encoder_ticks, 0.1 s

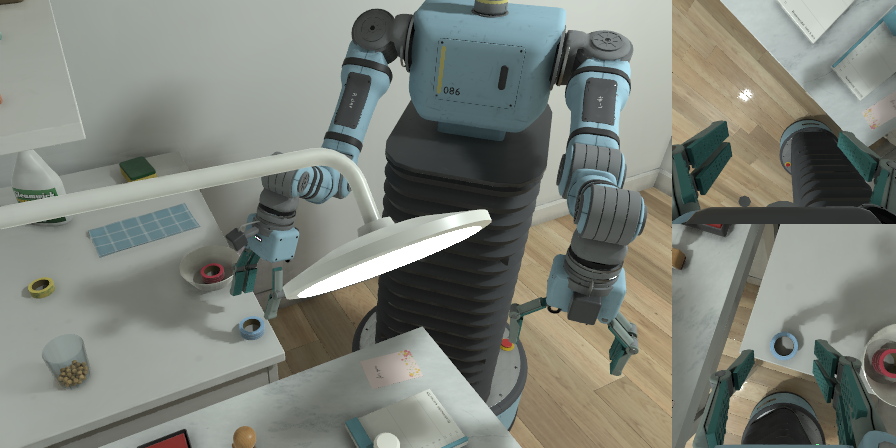R joints 39 5 87 -5 -108 -157, 523 -277 822, 29 -16 -94, -47 -88 0, 72. L joints 70 0 45 0 -115 0, 553 212 901, 0 0 -100, 0 -100 0, 120. Torso joints 263. Camera 1160 95 1507, -76 -27 -59, -33 94 0
2492,2103,3034,1991,818,267,72,2841,2048,2564,2048,738,2048,120,263

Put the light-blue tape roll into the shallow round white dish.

2492,2106,3012,1995,840,269,72,2842,2048,2562,2048,740,2048,120,263
